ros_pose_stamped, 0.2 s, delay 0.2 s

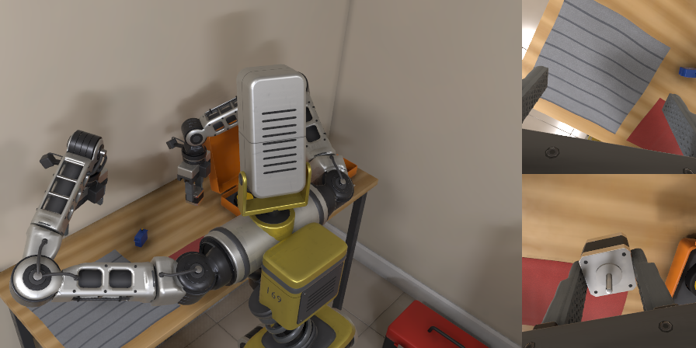R 430 -90 117, 0 0 -100, 39 -92 0, 42. L 370 286 288, 19 7 -98, 34 -94 0, 110. Base. Camera -605 719 1208, 55 -57 -61, -69 -72 6
right_pose: {position: {x: 0.4302, y: -0.0904, z: 0.1166}, orientation: {x: -0.980, y: -0.197, z: -0.002, w: 0.002}}
right_gripper: {position: 0.0418}
left_pose: {position: {x: 0.3698, y: 0.2855, z: 0.2881}, orientation: {x: -0.979, y: -0.174, z: -0.102, w: 0.019}}
left_gripper: {position: 0.1100}
base: {forward: 0.0000, left: 0.0000, turn_left: 0.000}

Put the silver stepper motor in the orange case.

right_pose: {position: {x: 0.3729, y: -0.1170, z: 0.1163}, orientation: {x: -0.988, y: -0.157, z: 0.001, w: -0.002}}
right_gripper: {position: 0.0336}
left_pose: {position: {x: 0.3699, y: 0.2858, z: 0.2884}, orientation: {x: -0.979, y: -0.174, z: -0.102, w: 0.019}}
base: {forward: -0.0003, left: 0.0000, turn_left: 0.000}
